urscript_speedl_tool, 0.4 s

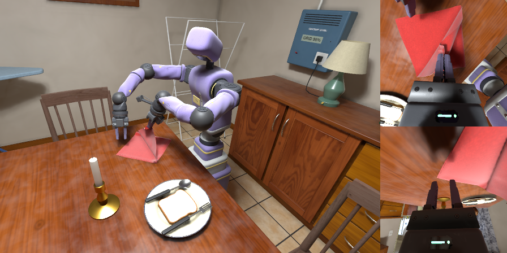R -292 534 769, 5 93 -36, 97 3 23, 24. L -158 478 795, -38 90 22, 53 1 85, 2. Camera 596, 3 51 86, 100 -6 0

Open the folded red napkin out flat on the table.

speedl(in_tool([-0.089, 0.028, 0.054, 0.08, -0.07, 0.43]), a=5) # right
rq_move(166) # right
speedl(in_tool([-0.002, -0.001, -0.001, 0.00, 0.00, 0.00]), a=5) # left
rq_move(255) # left
